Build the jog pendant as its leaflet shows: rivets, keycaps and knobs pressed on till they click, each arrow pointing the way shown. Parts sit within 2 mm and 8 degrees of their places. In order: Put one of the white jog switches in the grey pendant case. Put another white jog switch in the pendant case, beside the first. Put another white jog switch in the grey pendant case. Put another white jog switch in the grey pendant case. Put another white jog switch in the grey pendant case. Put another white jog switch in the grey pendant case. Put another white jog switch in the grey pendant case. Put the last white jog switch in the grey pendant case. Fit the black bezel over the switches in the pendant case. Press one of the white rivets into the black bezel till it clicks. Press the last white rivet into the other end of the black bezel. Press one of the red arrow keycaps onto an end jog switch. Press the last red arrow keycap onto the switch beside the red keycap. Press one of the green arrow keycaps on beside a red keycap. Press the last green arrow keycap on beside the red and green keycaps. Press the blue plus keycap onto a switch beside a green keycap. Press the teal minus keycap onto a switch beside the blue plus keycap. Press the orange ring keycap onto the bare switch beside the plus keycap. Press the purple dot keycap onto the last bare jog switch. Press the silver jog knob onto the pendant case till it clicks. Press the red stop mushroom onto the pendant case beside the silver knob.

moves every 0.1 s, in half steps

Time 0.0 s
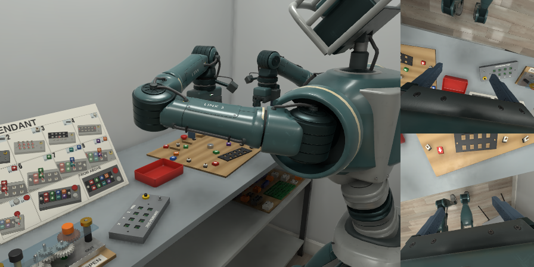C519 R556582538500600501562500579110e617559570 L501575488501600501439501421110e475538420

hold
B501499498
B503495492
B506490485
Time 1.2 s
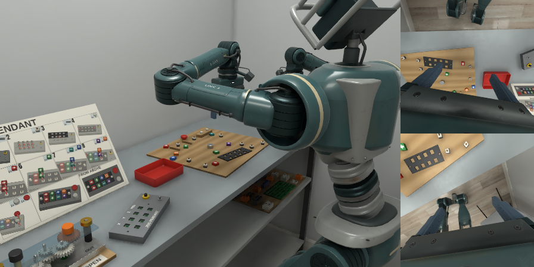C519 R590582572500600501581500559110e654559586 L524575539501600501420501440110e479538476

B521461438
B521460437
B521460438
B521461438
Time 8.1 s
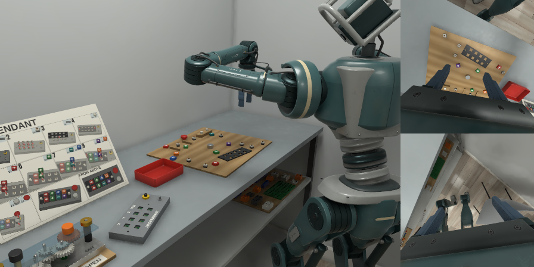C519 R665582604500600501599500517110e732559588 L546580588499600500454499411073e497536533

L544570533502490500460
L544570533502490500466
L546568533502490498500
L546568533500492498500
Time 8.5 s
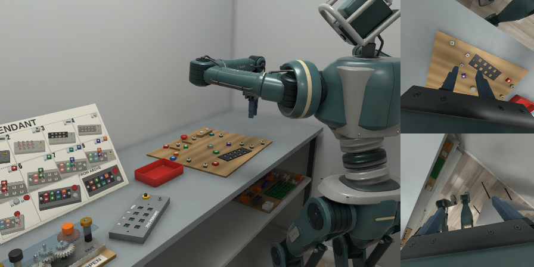C519 R665582604500600501599500517110e732559588 L556595595500600500460500408037e501540544

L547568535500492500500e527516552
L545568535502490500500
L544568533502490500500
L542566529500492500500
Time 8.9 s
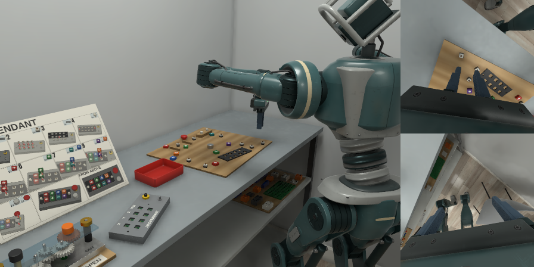C519 R665582604500600501599500517110e732559588 L565610602500600500467500406030e508545556

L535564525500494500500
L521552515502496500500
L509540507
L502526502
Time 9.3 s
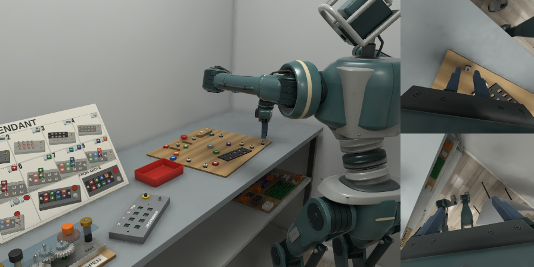C519 R665582604500600501599500517110e732559588 L570621606500600500470500405030e513550561

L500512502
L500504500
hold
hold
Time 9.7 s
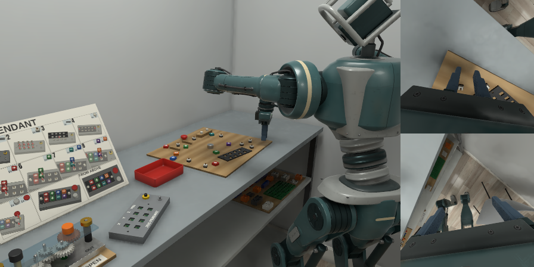C519 R665582604500600501599500517110e732559588 L570623606500600500470500405030e513551561

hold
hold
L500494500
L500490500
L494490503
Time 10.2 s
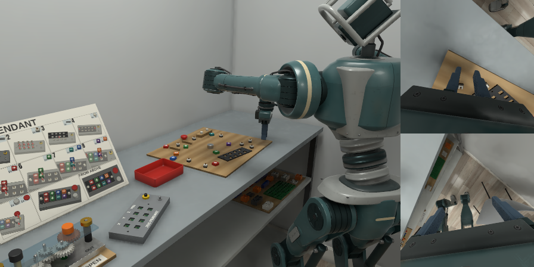C519 R665582604500600501599500517110e732559588 L570622606500600500470500405030e513551561

L485494507500498500500
L460498515500496500500
L441500524500496500500
L443500524
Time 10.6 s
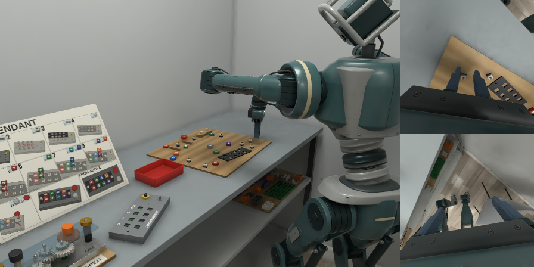C519 R665582604500600501599500517110e732559588 L561621610500600500472500404030e510550558

L456500518500498500500
L477504508
L494510503
L500510500
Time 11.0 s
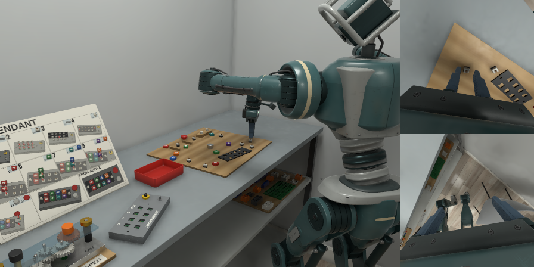C519 R665582604500600501599500517110e732559588 L557623611500600500473500404030e509551557

hold
L500502500
hold
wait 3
L494506501500496500500
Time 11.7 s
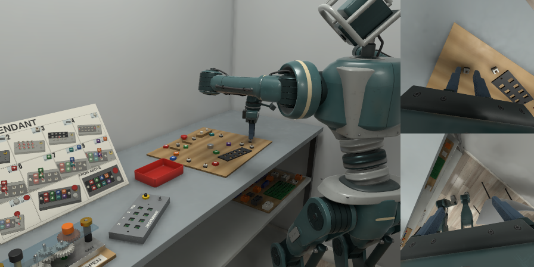C519 R665582604500600501599500517110e732559588 L557623611500600500473500404030e509551557

L490514502500492500500e500498500
L488524502500492500500
L492528503500494500500
L496524501
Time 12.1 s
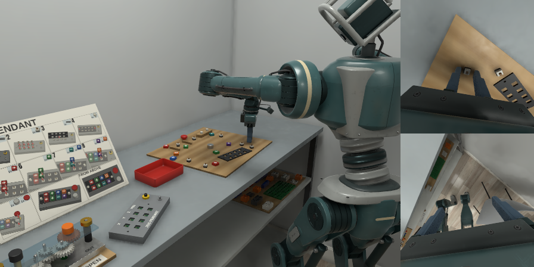C519 R665582604500600501599500517110e732559588 L555628612500600500478500403030e509552557

L500514500
L500506500
hold
L500500500500498500471
hold
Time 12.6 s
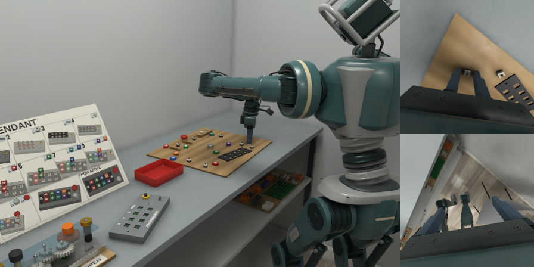C519 R665582604500600501599500517110e732559588 L555629612500600500478500402030e509553557

L500502500500500500500
hold
hold
hold
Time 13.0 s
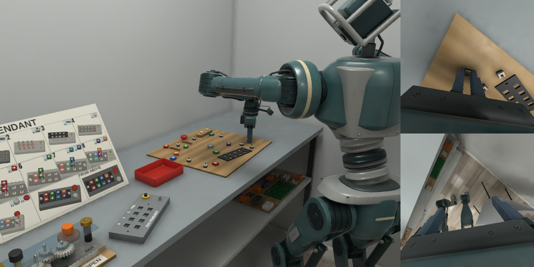C519 R665582604500600501599500517110e732559588 L555629612500600500479500402015e509553557

hold
hold
L500500498498500500515
hold
hold
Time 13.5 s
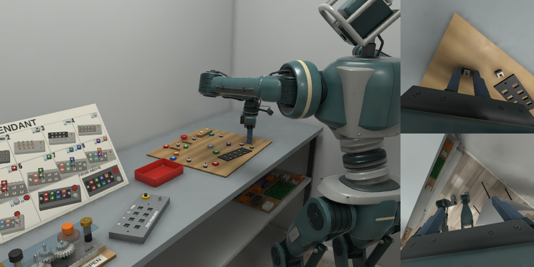C519 R665582604500600501599500517110e732559588 L555629611500600499479499402028e509553557

hold
hold
hold
L500494502
L500484502
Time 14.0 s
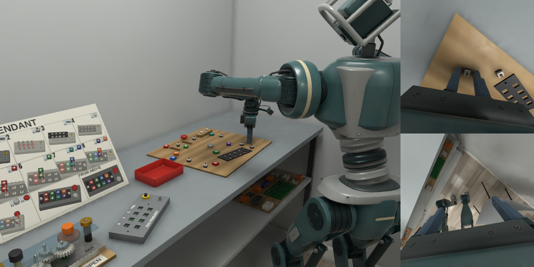C519 R665582604500600501599500517110e732559588 L555628612500600499478499402030e509553557

L500470500500502500500
L500464500500506500500
L500476500500510500500
L502494500500514498500
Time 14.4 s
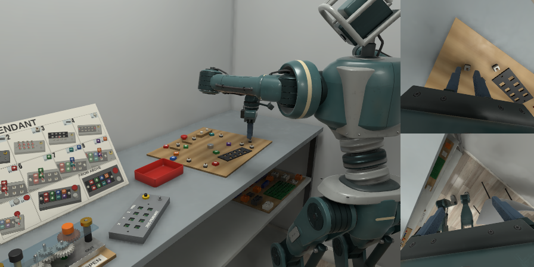C519 R665582604500600501599500517110e732559588 L555623612500600499473499404030e508550556

L502508500
L500512500
L500510500
hold
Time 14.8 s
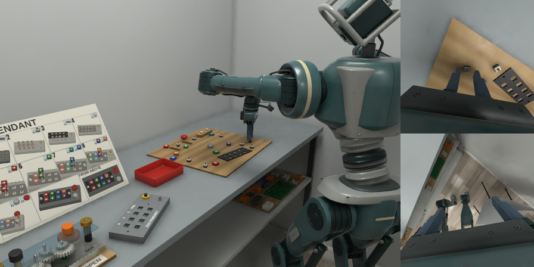C519 R665582604500600501599500517110e732559588 L555625612500600499471499404030e509551556

L500502500
hold
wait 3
L498504500500494502500
L498512500500488502500
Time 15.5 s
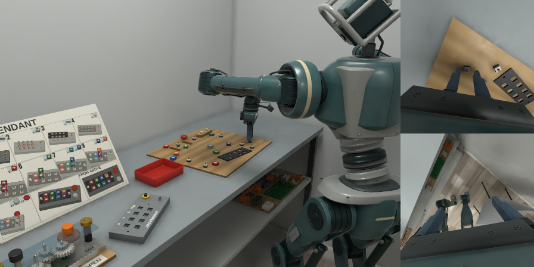C519 R665582604500600501599500517110e732559588 L555625612500600499472499404030e509551556

L498520500500488500500
L498522500500492500500
L498518498500496500500
L500510500
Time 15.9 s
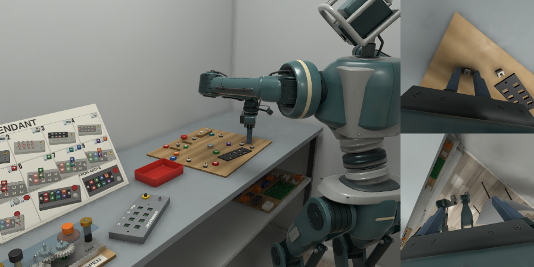C519 R665582604500600501599500517110e732559588 L554629612500600499478499402030e509553557

hold
hold
L500504500500500500471
hold
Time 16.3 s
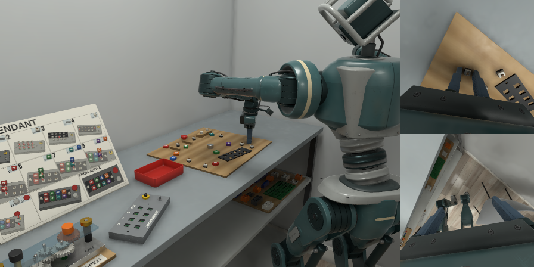C519 R665582604500600501599500517110e732559588 L555629612500600500479500402026e509553557

hold
hold
hold
hold
L500502498498500500508
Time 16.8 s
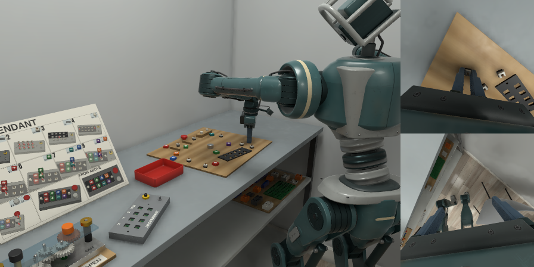C519 R665582604500600501599500517110e732559588 L555629612500600500479500402015e509553557

L500498498
L504492497
L508488499
L508488499502500500500
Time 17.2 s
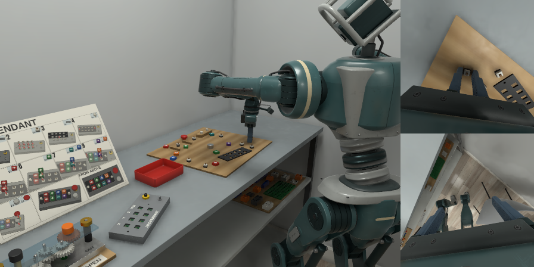C519 R665582604500600501599500517110e732559588 L556628612500600500479500402023e509553557

hold
hold
hold
L500502500500500500478
hold
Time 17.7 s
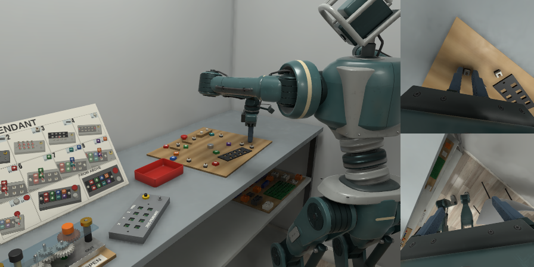C519 R665582604500600501599500517110e732559588 L556627612500600500479500402021e509552557

hold
hold
hold
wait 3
L500488500
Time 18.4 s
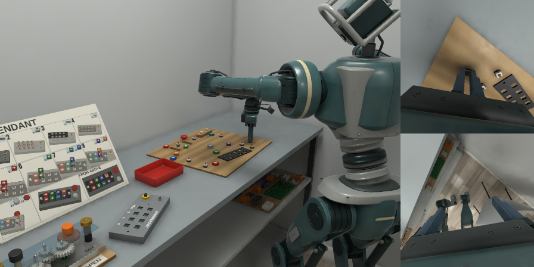C519 R665582604500600501599500517110e732559588 L556627612500600500479500402012e509552557

L498476498
L495454493500498500500
L489440482498496500500
L474448456498488500500
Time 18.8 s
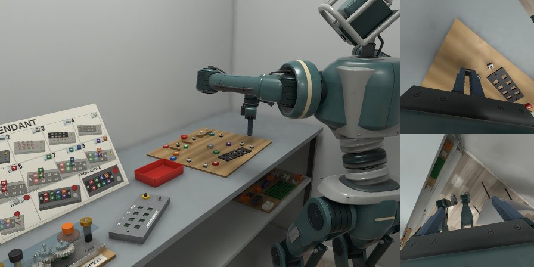C519 R665582604500600501599500517110e732559588 L555619610500600500480500402012e507549554

L460470430500480500500
L449490413500476500500e452492411
L446496408500476500500e455494400
L447500406498476500500e464498399
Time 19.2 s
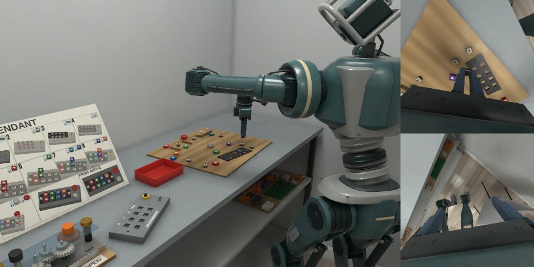C519 R665582604500600501599500517110e732559588 L543615590500600501498501400012e497547536

L447502406498476500500
L445500406498474500500
L445500406498474500500
L447500406500474500500
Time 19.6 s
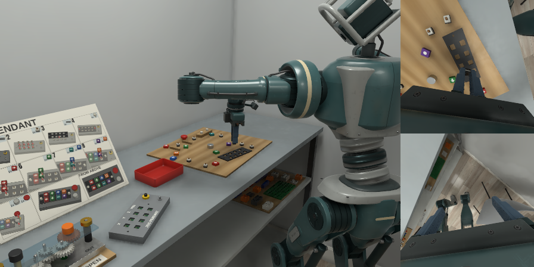C519 R665582604500600501599500517110e732559588 L532615570500600500517500401012e492548511

L448500408500476500500
L448500408498476500500
L448500408498476500500
L448500408500474500500e549508372
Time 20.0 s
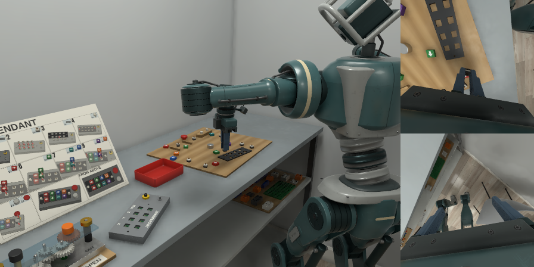C519 R665582604500600501599500517110e732559588 L522615553500600500532500405012e496549483

L446500408500474500500e560510376
L448502408498476500500e566506389
L446502408498476500500e573502402
L446500408500474500500
